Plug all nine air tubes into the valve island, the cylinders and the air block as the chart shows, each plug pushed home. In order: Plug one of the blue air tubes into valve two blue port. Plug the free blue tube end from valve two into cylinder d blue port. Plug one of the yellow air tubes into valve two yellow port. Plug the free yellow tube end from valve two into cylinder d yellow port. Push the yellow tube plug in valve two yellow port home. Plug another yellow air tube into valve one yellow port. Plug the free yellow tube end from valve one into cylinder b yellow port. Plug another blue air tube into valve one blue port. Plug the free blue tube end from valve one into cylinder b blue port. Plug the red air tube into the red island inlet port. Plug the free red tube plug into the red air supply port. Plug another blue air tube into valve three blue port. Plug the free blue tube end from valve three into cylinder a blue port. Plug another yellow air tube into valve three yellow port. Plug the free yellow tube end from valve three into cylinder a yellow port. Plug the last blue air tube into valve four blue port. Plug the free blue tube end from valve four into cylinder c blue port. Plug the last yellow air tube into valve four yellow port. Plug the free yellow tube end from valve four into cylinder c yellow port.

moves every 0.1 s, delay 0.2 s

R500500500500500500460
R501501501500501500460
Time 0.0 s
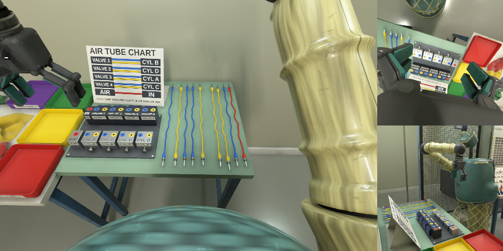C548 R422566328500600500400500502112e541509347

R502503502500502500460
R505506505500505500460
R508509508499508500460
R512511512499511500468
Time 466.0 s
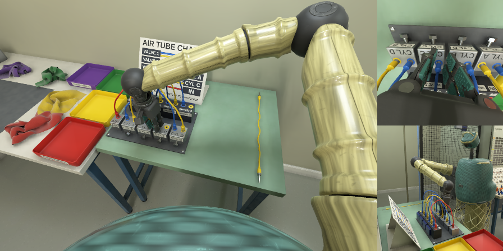C548 R466635370509599515413500550024e575541360

hold
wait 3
R499497499
R497492497
R495484494499500501500
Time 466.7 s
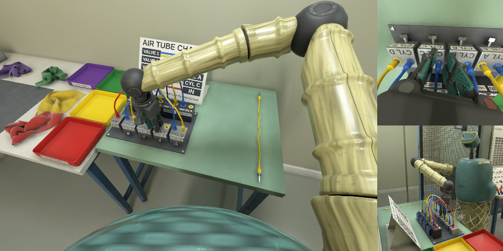C548 R466635370509598515413500550023e575541360

R492478489
R491475481498500502500
R491476474497501502500
R492481468497502501500
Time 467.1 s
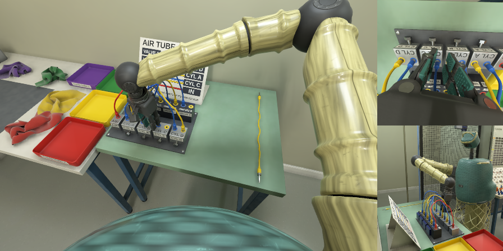C548 R463627366508599514413500550023e574537359

R493485464497503501500e495493498
R495487462498505501500
R499489463498507501500
R508490472497510502500
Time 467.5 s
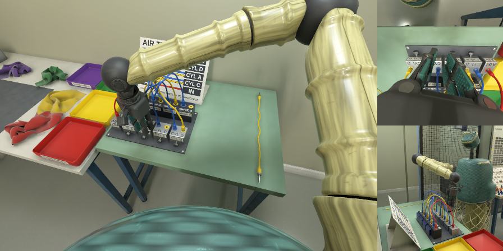C548 R460619351506599510415500553023e573532358

R518492482496513502500
R528494490496514502500
R533496493497515502500
R536498494498515502500e541502491
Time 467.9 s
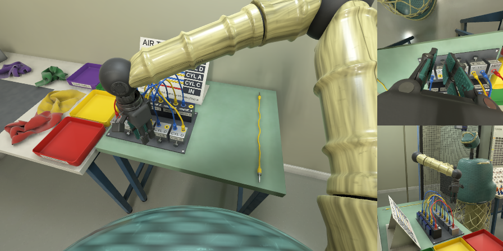C548 R465615340505600505425500566023e576528356

R538499494498515502500
R538498493498515502500
R537497492498515501500
R536497493498515501500
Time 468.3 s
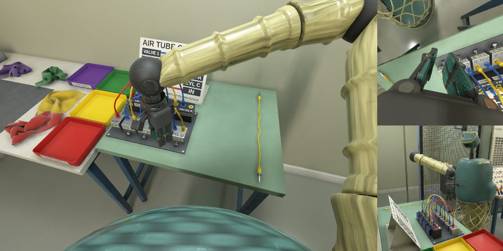C548 R481614338501600502442499581023e594529351

R535498495499515502500
R535499496499515502500e542506480
R535498496498515502500
R533499497498515502500
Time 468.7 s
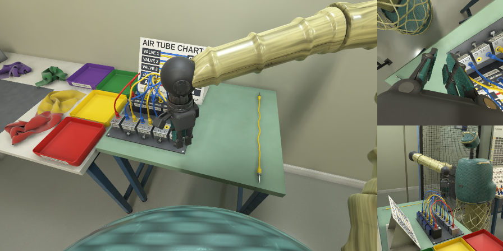C548 R497613335498600500462499593023e612528343

R532499499499515503500
R532500502500515503500
R534500505500515503500
R536500507499515503500e542515467
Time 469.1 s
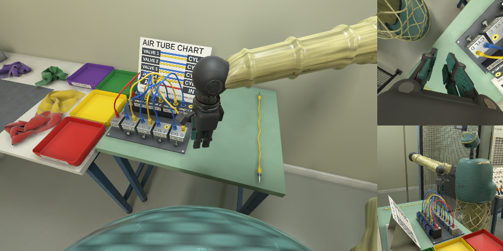C548 R512612334493600499484500599023e631531333

R536499509499515504500
R537499509500515504500
R538499510501515503500
R537499512501515503500
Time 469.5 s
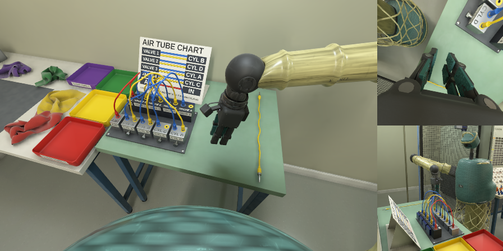C548 R527612338487599500507501600023e649537318

R536498515501515504500
R536499517501515504500
R536500519502515503500e524520465
R533500520502515503500
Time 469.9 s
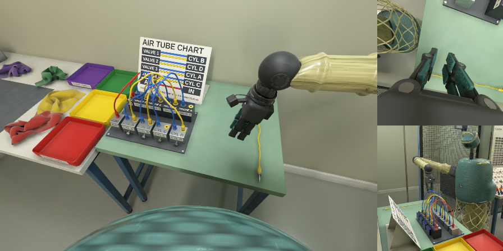C548 R544612343482598505530501595023e665543300

R530501519502514504500
R528500520503514504500
R527500522503515504500
R525500523503515504500
